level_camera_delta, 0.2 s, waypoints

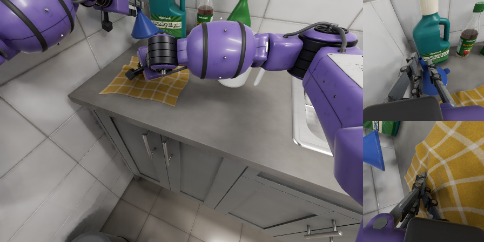R -124 343 531, -33 62 71, 26 78 -57, 3. L -164 178 688, 30 37 88, 94 0 -33, 20. Camera 353, 0 78 63, 100 0 0

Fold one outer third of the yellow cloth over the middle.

R508507476498500499501 L500501500500500500489
